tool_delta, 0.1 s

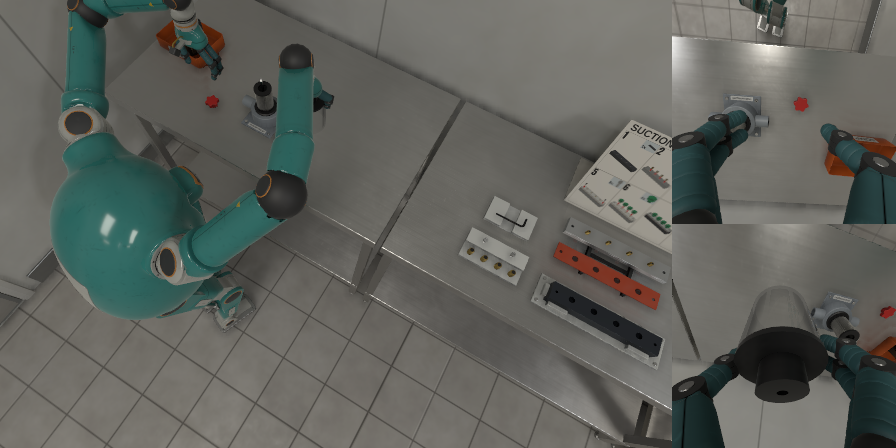R -38 880 715, 8 94 34, -97 0 23, 78, tips 0 -51 145, 12 45 147, -12 44 147. L -353 938 877, 0 100 0, -87 0 48, 81, tips 0 50 145, 12 -49 147, -12 -49 146. Base. Camera 2088, 4 92 38, 100 -4 0

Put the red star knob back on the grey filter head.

R500500499500500500486t500541493i500466492m500466492 L500500500500500500501t500500500i500499500m500499500 B502520495
